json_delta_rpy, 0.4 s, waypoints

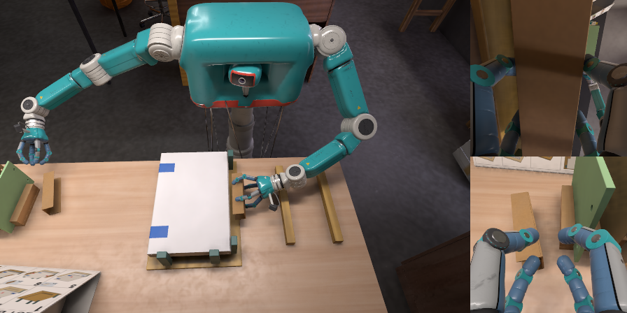R 259 -805 106, 90 6 -42, -26 -72 -65, 31, tips 0 -23 123, 22 0 123, 0 22 123, -23 0 123. L 417 -40 79, 12 -94 -31, 72 -13 68, 75, tips 0 47 124, 41 0 123, 0 -42 123, -45 0 123. Base. Camera 854 -97 955, -57 5 -82, 6 100 2

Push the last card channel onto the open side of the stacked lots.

{"right": {"position": {"x": -0.9, "y": 0.0, "z": -4.4}, "rotation": {"roll": 0.0, "pitch": 0.1, "yaw": -0.1}, "thumb": {"thumb_x": 0.0, "thumb_y": -0.1, "thumb_z": 0.0}, "index": {"index_x": 0.1, "index_y": 0.0, "index_z": 0.0}, "middle": {"middle_x": 0.0, "middle_y": 0.1, "middle_z": 0.0}, "ring": {"ring_x": -0.4, "ring_y": 0.0, "ring_z": 0.0}}, "left": {"position": {"x": 0.3, "y": -1.3, "z": -0.6}, "grip": 0.48, "thumb": {"thumb_x": 0.0, "thumb_y": -4.2, "thumb_z": -0.2}, "index": {"index_x": -10.6, "index_y": -0.5, "index_z": -1.8}, "middle": {"middle_x": -4.0, "middle_y": 13.0, "middle_z": -2.0}, "ring": {"ring_x": 14.9, "ring_y": -1.0, "ring_z": -1.9}}, "base": {"forward": 0.1, "left": 0.0, "turn_left": 0.0}}
